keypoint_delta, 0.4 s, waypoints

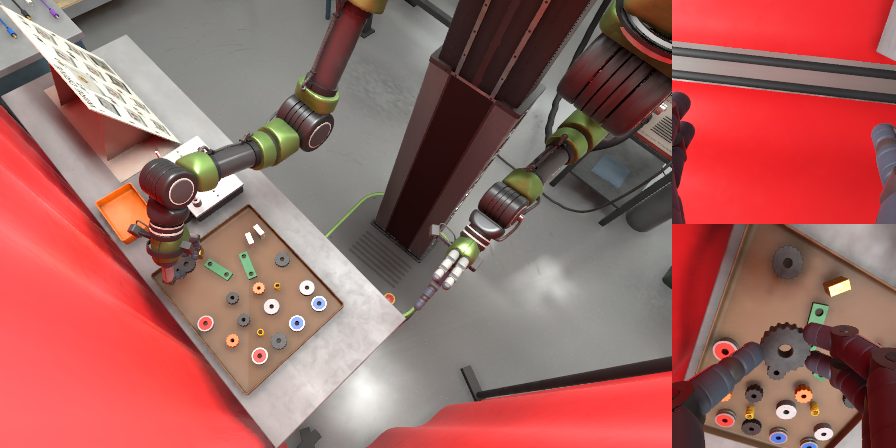R -268 874 313, 0 100 1, 26 -1 97, 28, tips 0 -23 145, 12 22 147, -12 22 147. L 240 787 233, -66 -7 -74, -5 100 -5, 126, tips 0 75 145, 12 -74 147, -12 -74 147. Base. Camera 1857, 6 90 43, 100 -7 0

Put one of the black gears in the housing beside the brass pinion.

R478487652505501516498500487t500507498i500494499m500494499 L500500501500499500499499500i500500500m500500500 B500500500
